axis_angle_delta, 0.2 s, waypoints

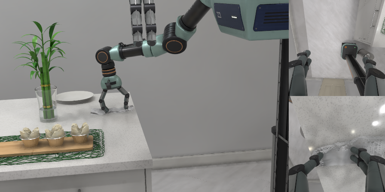R 432 -584 932, -13 1 -99, 98 -12 -13, 68, tips 0 -43 146, 12 42 147, -12 42 147. L 410 362 1343, 0 0 -100, 0 -100 0, 126, tips 0 75 145, 12 -74 147, -12 -74 147. Camera 485 1097 1415, -10 -96 -25, -99 12 -4

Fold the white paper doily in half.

right position: -0.3 0.1 -0.8; rotation: -0.05 -1.00 -0.08 6.1; gripper: 7.1; thumb: 0.0 -0.1 0.0; index: 0.0 0.2 0.0; middle: 0.0 0.2 0.0
left position: 0.1 0.0 0.0; rotation: 0.67 0.73 0.12 0.1
